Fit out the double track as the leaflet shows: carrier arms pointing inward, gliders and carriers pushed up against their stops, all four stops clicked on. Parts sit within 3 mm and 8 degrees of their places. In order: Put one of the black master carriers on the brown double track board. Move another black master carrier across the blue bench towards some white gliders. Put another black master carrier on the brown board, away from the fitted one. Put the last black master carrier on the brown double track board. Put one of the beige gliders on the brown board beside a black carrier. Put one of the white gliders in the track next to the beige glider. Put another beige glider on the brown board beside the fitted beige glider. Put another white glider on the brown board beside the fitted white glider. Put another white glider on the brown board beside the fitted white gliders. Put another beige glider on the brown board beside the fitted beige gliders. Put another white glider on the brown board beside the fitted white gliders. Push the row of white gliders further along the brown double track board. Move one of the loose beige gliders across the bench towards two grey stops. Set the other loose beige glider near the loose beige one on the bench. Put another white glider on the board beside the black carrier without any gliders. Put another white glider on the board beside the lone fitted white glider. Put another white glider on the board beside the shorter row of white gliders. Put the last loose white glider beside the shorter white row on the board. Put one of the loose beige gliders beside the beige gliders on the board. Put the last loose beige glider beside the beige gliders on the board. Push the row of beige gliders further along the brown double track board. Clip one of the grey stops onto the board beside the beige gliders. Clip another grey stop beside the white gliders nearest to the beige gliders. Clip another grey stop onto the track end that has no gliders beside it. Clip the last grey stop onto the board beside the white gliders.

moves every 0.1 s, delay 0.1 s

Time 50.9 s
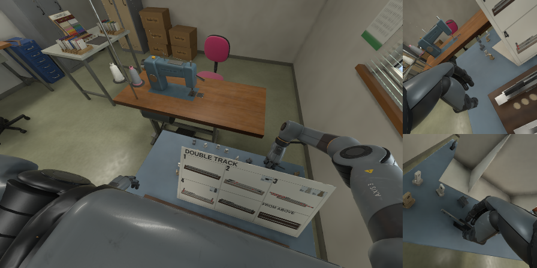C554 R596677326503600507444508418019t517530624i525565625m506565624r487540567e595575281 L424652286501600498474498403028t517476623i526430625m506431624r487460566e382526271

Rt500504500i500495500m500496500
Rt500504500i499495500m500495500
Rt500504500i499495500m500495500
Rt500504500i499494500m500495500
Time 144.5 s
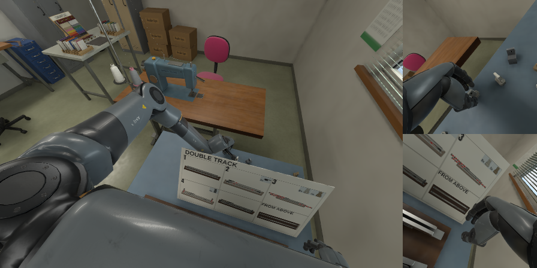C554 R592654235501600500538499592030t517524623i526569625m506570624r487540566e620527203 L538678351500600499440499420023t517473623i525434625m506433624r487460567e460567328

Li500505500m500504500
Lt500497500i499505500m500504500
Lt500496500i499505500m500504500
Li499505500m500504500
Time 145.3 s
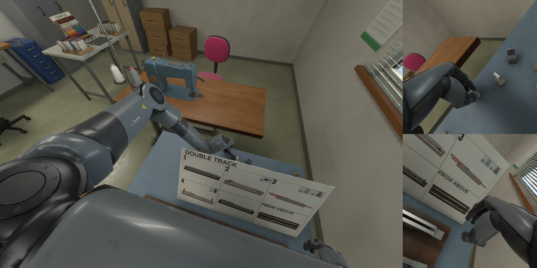C554 R592654235501600500538499592030t517524623i526569625m506570624r487540566e620527203 L538678351500600499440499420004t517465624i524446625m506443624r487460567e459567328

L500495500m500505500e501493502
L500485500t501494498i500503499m500501499e500485504
L499471500t501487497i500505499m500501499r500500497e495473506
L498457500499500500500t501484495i499507498m500502498e491460507
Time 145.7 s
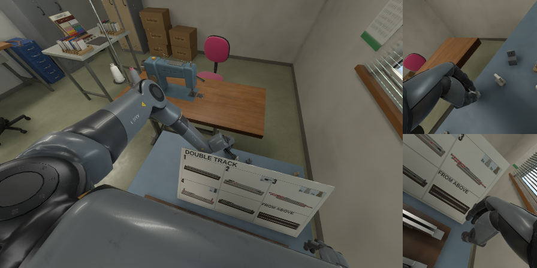C554 R592654235501600500538499592030t517524623i526569625m506570624r487540566e620527203 L538673351500600499440499420002t517465624i524447624m506446624r487460567e459560329

L485455499493501498500i499508497m500504498r500500497e480456507
L466462498484503496500i499509497m500506497r500500497
L448472496477505494500t502488496r500500497
L439482493474506492500r500500497
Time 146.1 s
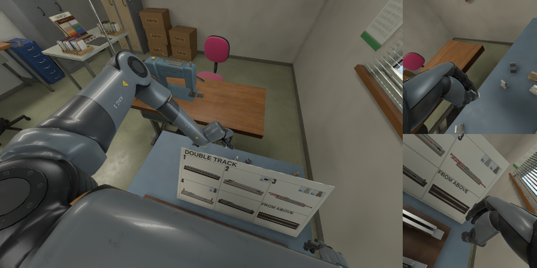C554 R592654236501600500538499592030t517524623i526569625m506570624r487540566e620527204 L530658350502599488438492422001t516463623i524446625m506445624r487460563e449546332

L436490487476504493500
L438494481482499494500r500500497
L441497475489493496500
L440500470494488498500
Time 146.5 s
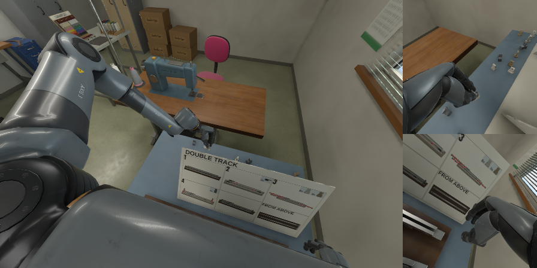C554 R593654235501600500538499592030t517524623i526569625m506570624r487540566e621527204 L506652344511590458434475430000t516463623i524447625m506445624r487460560e427538327

L441501467499484499500r500499498
L442503465503481501500
L444504463505479503500e442512438
L447504462507478504500r500498499e457503441
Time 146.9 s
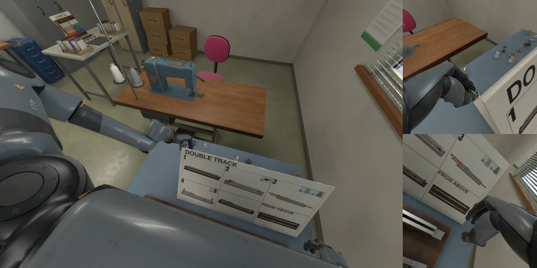C554 R593654235501600500538499592030t517524623i526569625m506570624r487540566e621527204 L478652329524589461454475415001t516463623i524446625m506445624r487459557e392543301

L450505460508478505500e471495450
L452506457508479506500
L455506455507481507500
L456505453506484507500
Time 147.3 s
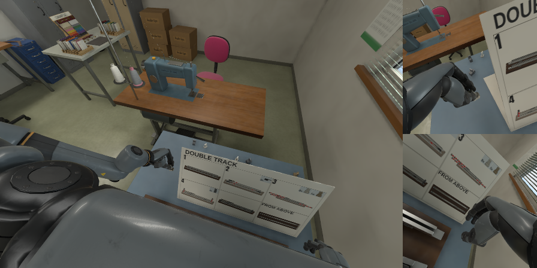C554 R592654236501600500538499592030t517524623i526569625m506570624r487540566e620527204 L458654314526594478482483403001t516463623i524446625m506445624r486457556e383540286

L458505450506488508500
L462504446506492508500
L466504443506497508500
L470503442506503508500
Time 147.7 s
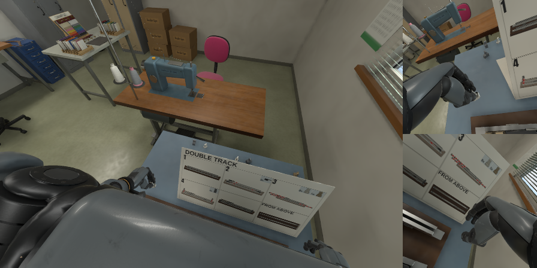C554 R593654236501600500538499592030t517524623i526569625m506570624r487540566e620527204 L438655290517598494503493400001t516463623i524446625m506445624r486457556e380537276

L474503441505507508500
L477505440505508508500
L482514447504508507500e494534493
Re500500500 L491527464502506504500e496543492
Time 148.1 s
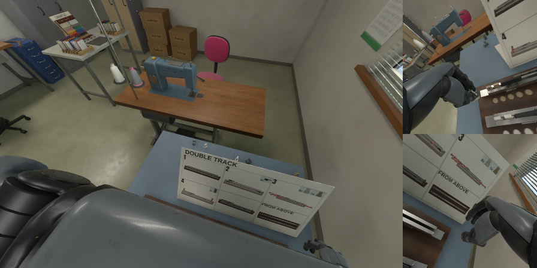C554 R592654235501600500538499592030t517524623i526569625m506570624r487540566e620527204 L428656269506600501495501400001t516463623i524446625m506445624r486457556e378542275

L497532480501503502500e499541495
L500527492
L501517498
L501508500
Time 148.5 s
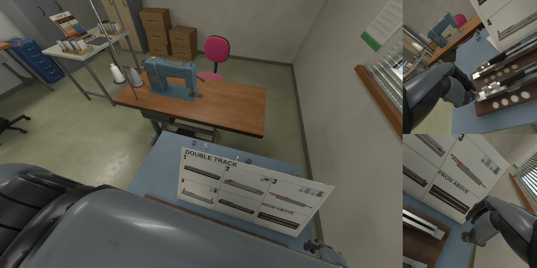C554 R593654236501600500538499592030t517524623i526569625m506570624r487540566e621527204 L426667259502600504490504401001t516463623i524446625m506445624r486457556e378558273

hold
hold
hold
hold
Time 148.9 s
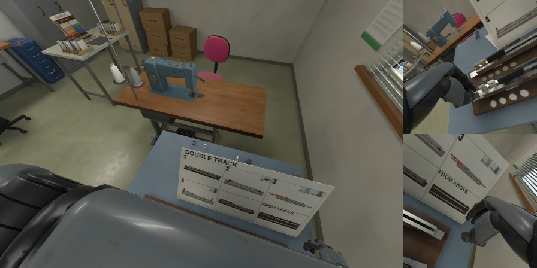C554 R593654236501600500538499592030t517524623i526569625m506570624r487540566e620527204 L426669259502600503490504401001t516463623i524446625m506445624r486457556e378560273

L501500500500502500500
L503501500502507500500
L504501499503510500500
L505502499502508499500
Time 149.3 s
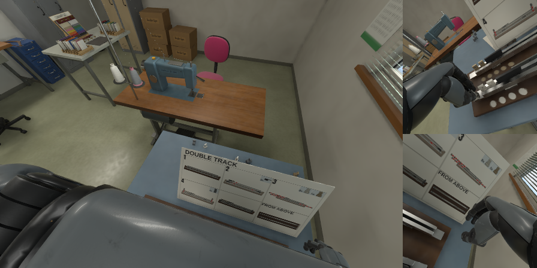C554 R592654235501600500538499592030t517524623i526569625m506570624r487540566e620527204 L427669259502600505483506402001t516463623i524446625m506445624r486457556e378560273

L505502499501505499500t503488497i499510496
hold
hold
hold
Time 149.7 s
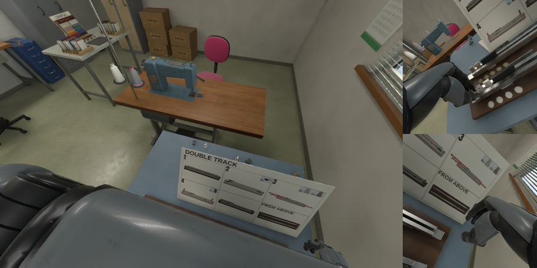C554 R593654235501600500538499592030t517524623i526569625m506570624r487540566e620527204 L428670258504600507477507403001t517463624i524447625m506445624r486457556e378561273

hold
L500501500
L500501500499500500500
L500501500
